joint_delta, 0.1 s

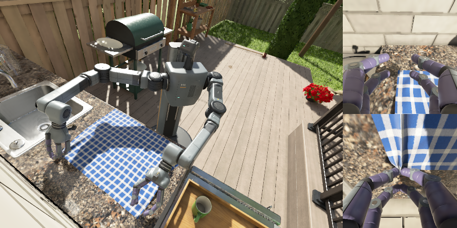R joints 83 110 -79 81 -95 74 107, 434 -820 29, 26 -27 -93, 71 70 0, 0, tips 22 -9 176, 22 10 176, -22 6 177, -22 -6 177. L joints 87 -18 -83 32 -105 31 -83, 796 -421 78, 60 -63 -49, -73 -69 0, 49, tips 22 34 176, 22 -34 176, -22 -34 176, -22 34 176. Torso joints 524. Camera 1010 -460 864, -66 28 -69, 26 96 14

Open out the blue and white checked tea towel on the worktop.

R500500499500500499500500t500524487i500465479m500462475r500538475 L482505500535505477482489t500497500i500504499m500504499r500496499
